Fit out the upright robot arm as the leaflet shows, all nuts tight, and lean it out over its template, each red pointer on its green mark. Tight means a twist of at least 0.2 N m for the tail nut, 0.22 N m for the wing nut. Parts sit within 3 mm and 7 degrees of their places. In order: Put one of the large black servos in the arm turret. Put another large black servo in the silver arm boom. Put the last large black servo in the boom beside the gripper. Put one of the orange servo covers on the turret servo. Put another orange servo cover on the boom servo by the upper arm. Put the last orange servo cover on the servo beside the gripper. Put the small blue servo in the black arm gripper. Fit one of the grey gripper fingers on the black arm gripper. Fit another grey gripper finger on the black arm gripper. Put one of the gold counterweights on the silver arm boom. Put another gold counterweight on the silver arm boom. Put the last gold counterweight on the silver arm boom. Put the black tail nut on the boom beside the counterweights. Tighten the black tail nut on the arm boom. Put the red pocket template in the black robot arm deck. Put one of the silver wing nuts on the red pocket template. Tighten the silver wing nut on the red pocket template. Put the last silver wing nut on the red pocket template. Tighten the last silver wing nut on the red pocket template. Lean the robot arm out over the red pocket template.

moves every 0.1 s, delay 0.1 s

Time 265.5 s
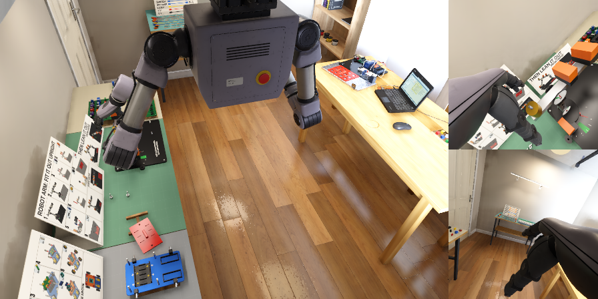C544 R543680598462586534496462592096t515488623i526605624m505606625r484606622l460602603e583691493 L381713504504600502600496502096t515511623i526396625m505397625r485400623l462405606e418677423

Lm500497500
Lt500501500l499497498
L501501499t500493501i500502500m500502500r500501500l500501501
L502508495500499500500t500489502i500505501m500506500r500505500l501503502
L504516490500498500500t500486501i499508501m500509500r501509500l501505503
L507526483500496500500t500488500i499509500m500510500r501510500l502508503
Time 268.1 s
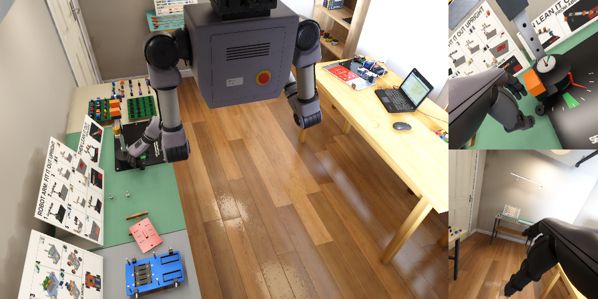C544 R543680598462586534496462592096t515488623i526605624m505606625r484606622l460602603e583691493 L399769504500600500593500536044t515483624i523424625m505424625r487424622l466423609e457693445

L500515505500495499500
L499520506500494500500
L499521504500495500500
L500520502500497500500
L500517501t500498500i500502500m500502500r500503500l500502500
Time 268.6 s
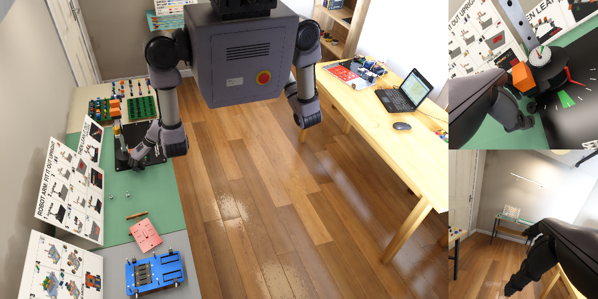C544 R543680598462586534496462592096t515488623i526605624m505606625r484606622l460602603e583691493 L399778506501600500590499544044t515483624i523424625m505423625r487424622l466423609e455693452

L500513500t500499500i500501500m500500501r500504499l501504500
L500509500t500492499i500504499m500502499
L500504500t500499500i500501500m500501500l500501500
L500501500t500498500i500501500l500501500
Lt501491499i500505500m500504500
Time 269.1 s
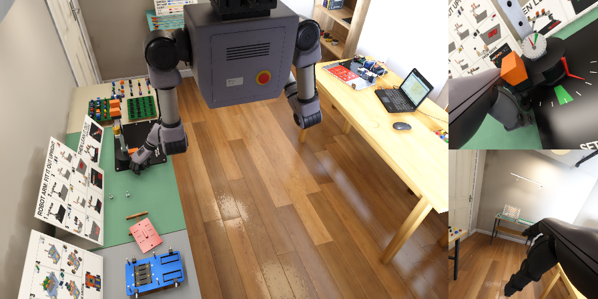C544 R543680598462586534496462592096t515488623i526605624m505606625r484606622l460602603e583691493 L399783507501600500590500544038t515479624i523427625m505425625r487427621l466427609e454694456

Lt501483497i499509499m500506499r500504500l501504500
Lt502477493i499513497m500508498r500505500l501505500
Lt502480494i499512497m500508498r501507500l501507500
Li499513497m500507499r501506500l501506500
Li499514496
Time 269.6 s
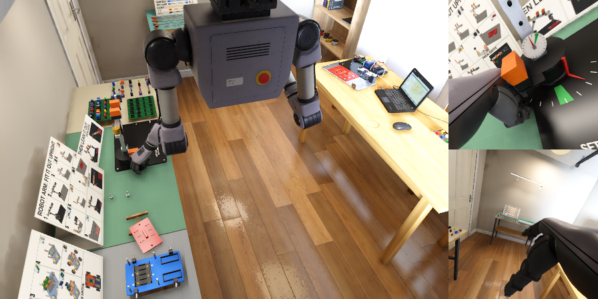C544 R543680598462586534496462592096t515488623i526605624m505606625r484606622l460602603e583691493 L399783507501600500590500544017t515465622i522432625m505433624r487433621l468433609e454694455

Lt502485495i499515496m500506499r500503500l501503500
Lt503484495i499515496r500503500
Lt503483494i499515496l500502500
Lt503482494i499515496m500506499r500502500l500502500
L500496500
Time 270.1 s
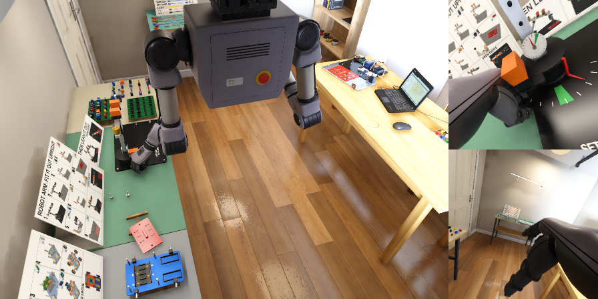C544 R543680598462586534496462592096t515488623i526605624m505606625r484606622l460602603e583691493 L399783507501600500590500544017t515466623i522434625m505435624r488439621l469437609e454694455

L500488500
L503479498500499500500t503488496i499512497m500504498r500501500l500501500
L509471494500498500500i499511497
L514463492500497500500t503487496i499512497
L517454495499495500500t503484495i499513496m500505499
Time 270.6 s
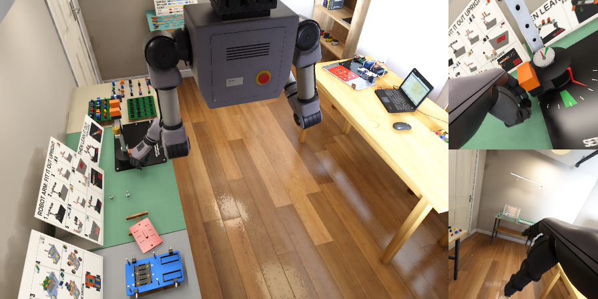C544 R543680598462586534496462592096t515488623i526605624m505606625r484606622l460602603e583691493 L401773505500600500589500546017t515467623i522434625m505435625r488440621l469439609e457693450

L515452507499493500500t503481493i499515495m500505498
L511453523500492500500t503480492
L504463536500493500500t503479492i499516495m500506498r500501500l500501500
L498473547499493500500
L494482550499494500500
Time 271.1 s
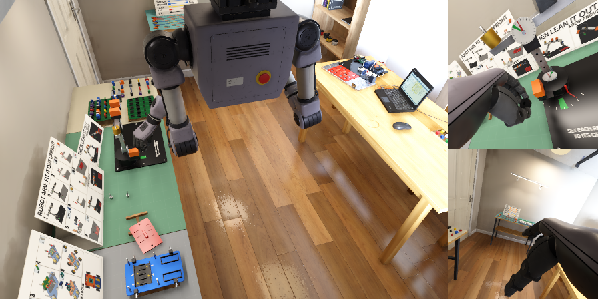C544 R543680598462586534496462592096t515488623i526605624m505606625r484606622l460602603e583691493 L406750515500600500583500556017t515466623i522434625m505436625r488440621l469440609e464693454

L492488550500495500500t503486496i499512497m500505499
L492494543500496500500t503484495i499513496
L493496535t503486496i499512497
L494496528500499500500t503484495
L496496519500499500500t502487496i499511497m500503498
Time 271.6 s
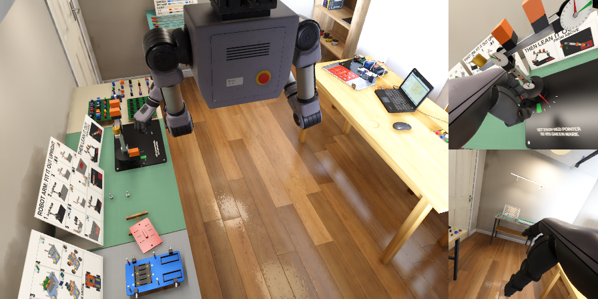C544 R543680598462586534496462592096t515488623i526605624m505606625r484606622l460602603e583691493 L402745538500600499579500562017t516467624i522434626m505436625r488441621l469440609e457691479

L498496512500499500500t502490497i499509497
Lt501491498m500502499
hold
Lt502489497
Lt502488496i499508498
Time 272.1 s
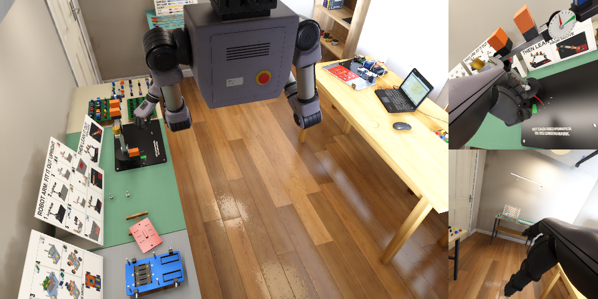C544 R543680598462586534496462592096t515488623i526605624m505606625r484606622l460602603e583691493 L401744542500600499578501563018t515469624i522435625m505436625r488441621l469440609e456690485

B501498503
B502492511
B504484524
B507475536
B509467548
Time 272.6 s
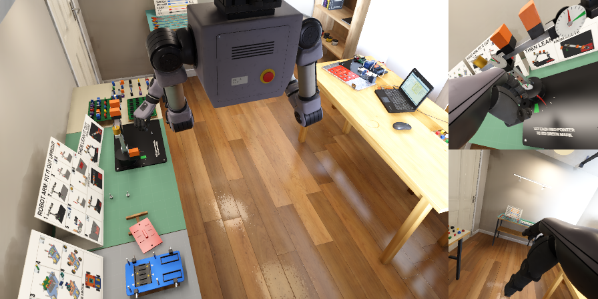C544 R541680602460586532491462592096t515488623i526605624m505606625r484606622l460602603e584691497 L402744539500600499575500566018t516468624i522434626m505436625r488441621l469440609e458690484

B511461558
B513456566
L500500501 B515452571
B516449576
B517448578
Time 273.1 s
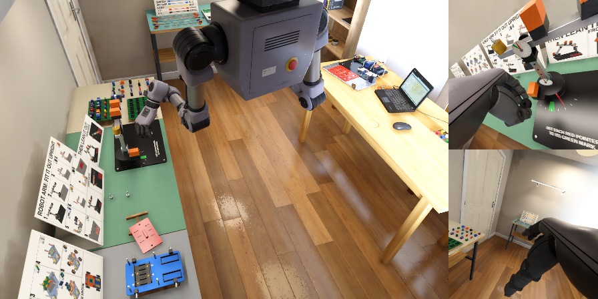C544 R527680620454586522470462588096t515488623i526605624m505606625r484606622l460602603e593691525 L407744526501600499557500582018t516468624i522434626m505436625r488441621l469440609e473690485

B517448578
B516449577
B514453570
B513458563
B511463556
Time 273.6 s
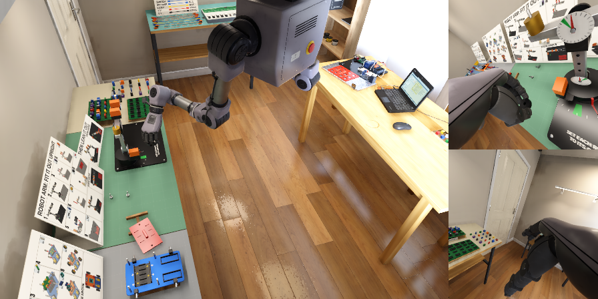C544 R506680635450586508447462576096t515488623i526605624m505606625r484606622l460602603e596691564 L416744512501600500533500595018t516468624i522434626m505436625r488441621l469440609e491690492

B509470546
B507477536
B504485522
B501493509
hold
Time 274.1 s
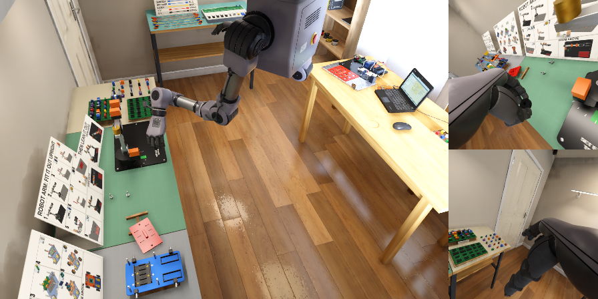C544 R494680641449586501437462568096t515488623i526605624m505606625r484606622l460602603e592691585 L421744506501600500519500598018t516468624i522434626m505436625r488441621l469440609e500690497

hold
hold
hold
hold
L492492500i499510498m500503499
L483484502
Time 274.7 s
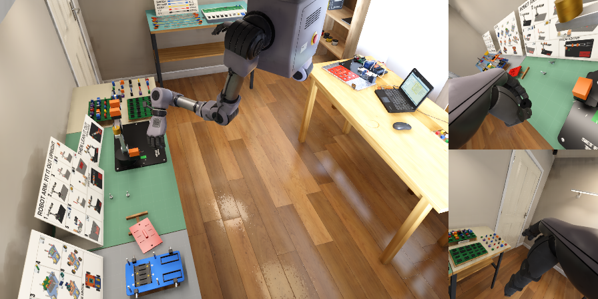C544 R494680641449586502437462568096t515488623i526605624m505606625r484606622l460602603e592691585 L422744506501600499520501598018t516468624i522434626m505436625r488441621l469440609e500690497

L472474506
L467468510
L464460515
L465457519t502490497i499509497
L465455519500498500500i499508497
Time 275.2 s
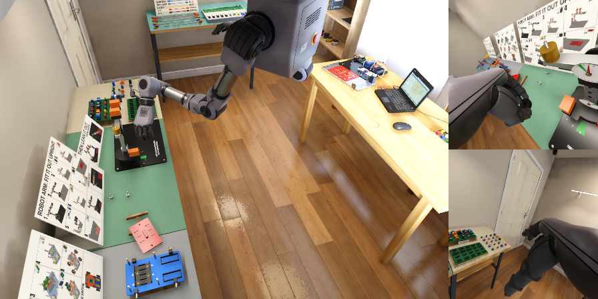C544 R494680641449586502438462568096t515488623i526605624m505606625r484606622l460602603e592691585 L407730510501600499520501598018t516468624i522434626m505436625r488441621l469440609e486685502

L463456514500495500500t501491497
L464465500500492500500t501490497
L466474488500490501500t501487496i499509497
L472485480500490501500t502483495i499511497m500504499
L479494480500491500500t503480493i499513496m500505498
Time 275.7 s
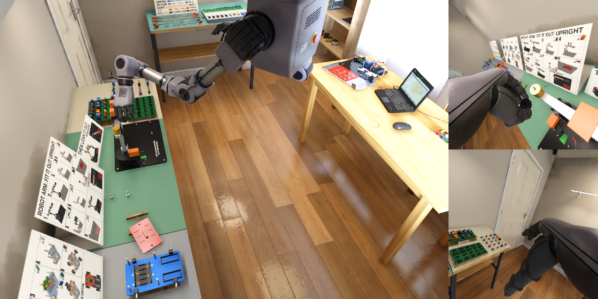C544 R494680641449586502438462568096t515488623i526605624m505606625r484606622l460602603e592691585 L389710513501600499509501600018t515468624i522435625m505436625r488441621l469440609e466670508

L488501485499494500500t503479493
L493503492499496501500t503487496i499510497m500504498
L497504496t503488496
L498502498500499500500t502489497
Li499509498m500503499
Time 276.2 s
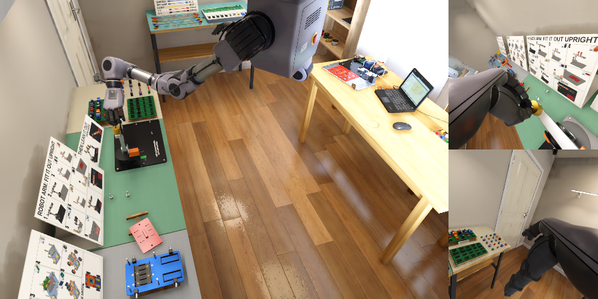C544 R494680641449586502437462568096t515488623i526605624m505606625r484606622l460602603e592691585 L382710506500600498498502600017t516467624i522434625m505436625r488441621l469440609e459665506

L500500500
hold
hold
L500501499t502490497
L501503499501500501500i499508498m500502499
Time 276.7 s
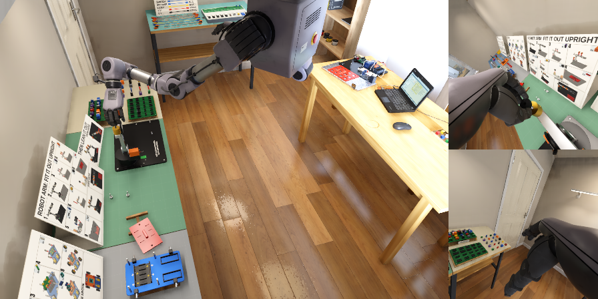C544 R494680641449586502437462568096t515488623i526605624m505606625r484606622l460602603e592691585 L382710506500600498498502600017t516468624i522434626m505436625r488441621l469440609e458665506

L501505499502500501500t501491497
L501506499
L500506499
L500506500t502489497i499509498
L500506501t502488496i499509497m500503499
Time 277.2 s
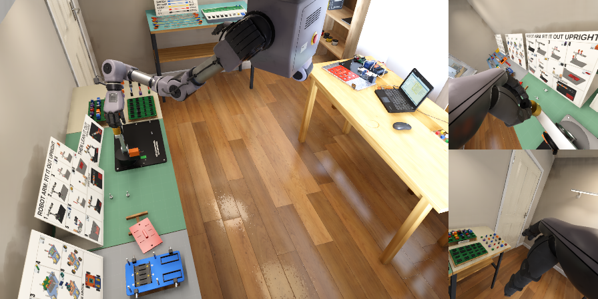C544 R494680641449586502437462568096t515488623i526605624m505606625r484606622l460602603e592691585 L382712506499600500498500600018t515468624i522435626m505436624r488441621l469440609e459666505

L500500500t503483495i499511497m500504499
hold
L500497500t502484495
Li499513496
hold
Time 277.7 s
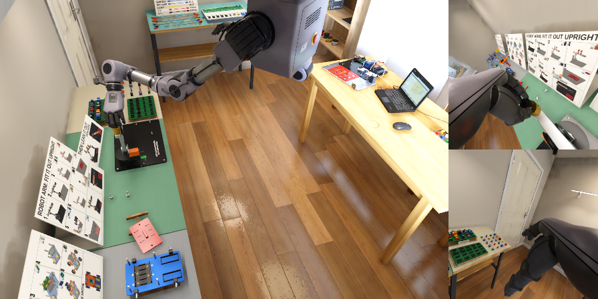C544 R494680641449586502437462568096t515488623i526605624m505606625r484606622l460602603e592691585 L382712506499600500498500600017t516467624i522434626m505436625r488441621l469440609e459666505

hold
Lt501490497i499510497m500504499
L500500501t501491497
L500501501i499509497m500503499
L499501501
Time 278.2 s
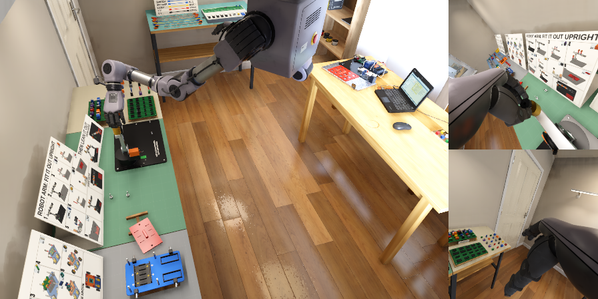C544 R494680641449586502437462568096t515488623i526605624m505606625r484606622l460602603e592691585 L382712506499600500498500600017t516468624i522434626m505436625r488441621l469440609e459666505

L499501500
L500501499t501488497i499509498m500503499
Lt502487496i499510498
L501501499
L501501500t502488496
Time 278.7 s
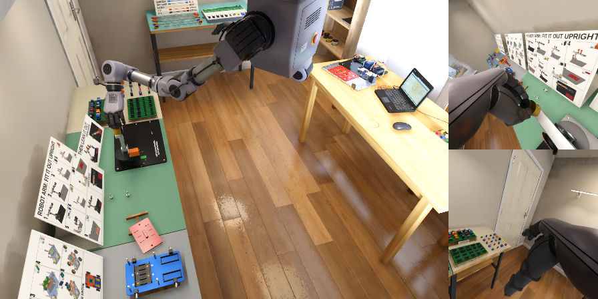C544 R494680641449586502437462568096t515488623i526605624m505606625r484606622l460602603e592691585 L382713505499600500498500600017t515467624i522434626m505436625r488441621l469440609e459666505

L502501501t502489496i499509497
Lt501490497
L500501502
Lt501487496i499511497m500504498
L500501500t502483494i499513496m500505498
